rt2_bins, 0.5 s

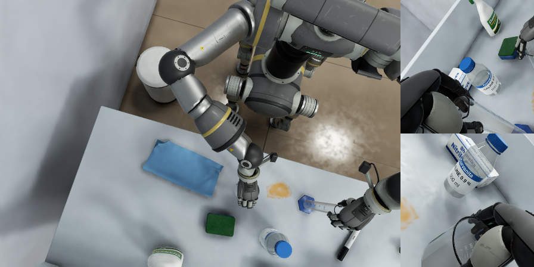R 677 -66 72, 1 -1 -100, 92 38 0, 72, tips 13 1 105, 18 91 104, 3 79 106, -10 80 102, -23 80 90. L 665 156 227, 1 0 -100, -89 46 -1, 23, tips 13 -21 104, 17 -58 106, 4 -56 106, -10 -50 102, -23 -52 92. Camera 706 -226 1059, -17 -5 -99, -28 96 0

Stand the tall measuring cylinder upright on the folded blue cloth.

0 128 128 137 128 128 128 84 129 141 128 128 123 129 128 125 128 128 128 128 128 127 128 128 128 137 128 128 128 228 128 128 128 128 128 128 128 128 128 128 128 128 128 128 128
